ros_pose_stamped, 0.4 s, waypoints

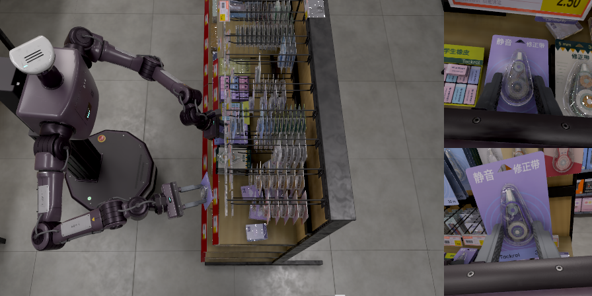R 613 -358 1216, 92 35 -18, 33 -94 -11, 40. L 685 -17 968, 70 6 -71, 9 -100 0, 41. Base. Camera 689 -689 2490, -1 37 -93, 100 8 2
right_pose: {position: {x: 0.6135, y: -0.3577, z: 1.2159}, orientation: {x: -0.762, y: -0.095, z: -0.622, w: 0.151}}
right_gripper: {position: 0.0398}
left_pose: {position: {x: 0.6853, y: -0.0166, z: 0.9684}, orientation: {x: -0.924, y: -0.041, z: -0.380, w: 0.014}}
left_gripper: {position: 0.0412}
base: {forward: 0.0000, left: 0.0000, turn_left: 0.000}

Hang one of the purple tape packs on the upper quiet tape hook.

right_pose: {position: {x: 0.6134, y: -0.3575, z: 1.2162}, orientation: {x: -0.762, y: -0.095, z: -0.622, w: 0.151}}
right_gripper: {position: 0.0333}
left_pose: {position: {x: 0.6811, y: -0.0169, z: 0.9776}, orientation: {x: -0.924, y: -0.041, z: -0.380, w: 0.014}}
left_gripper: {position: 0.0326}
base: {forward: 0.0000, left: -0.0001, turn_left: 0.000}
